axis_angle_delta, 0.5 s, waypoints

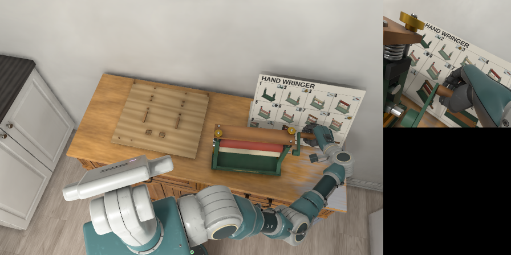R 327 -683 134, 49 12 -87, 85 -30 44, 19, tips 16 30 124, 22 64 125, 4 63 125, -12 62 122, -28 61 109. Base. Camera -87 -78 1256, 47 -13 -88, -30 -95 -2

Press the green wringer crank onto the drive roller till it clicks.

position: 0.4 0.7 -0.2; rotation: 0.84 -0.48 0.24 2.1; gripper: 0.4; thumb: 0.1 3.5 -1.6; index: -0.1 -2.0 -0.8; middle: 0.0 -1.0 -0.4; ring: 0.1 -0.6 -0.2; little: 0.0 0.0 0.0
base: 0.0 0.0 0.0
